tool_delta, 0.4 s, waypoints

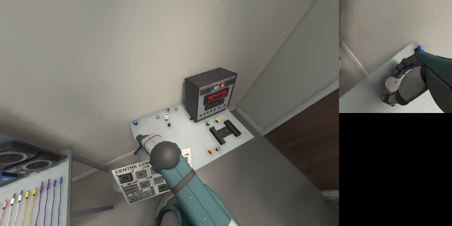R -212 867 328, 6 100 -7, -61 9 78, 51, tips 15 14 125, 21 80 125, 4 79 125. Base. Head 60 54. Camera 889, 0 81 59, 100 0 0

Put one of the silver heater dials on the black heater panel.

R500500504500500500500t500500500i500501500 B500500500
